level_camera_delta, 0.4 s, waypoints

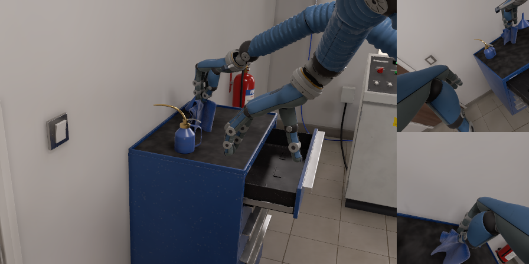R 38 541 1764, -20 96 21, -66 -29 70, 0, tips 27 64 198, 38 87 201, 7 84 200, -22 81 194. L 209 502 1137, 0 100 0, 94 0 -33, 154, tips 26 17 196, 37 -167 198, 7 -168 200, -22 -169 194. Camera 840, 1 37 93, 100 -4 0

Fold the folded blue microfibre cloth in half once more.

R529514452499500499501t504534487i498478491m501491496 L500499499500500500500
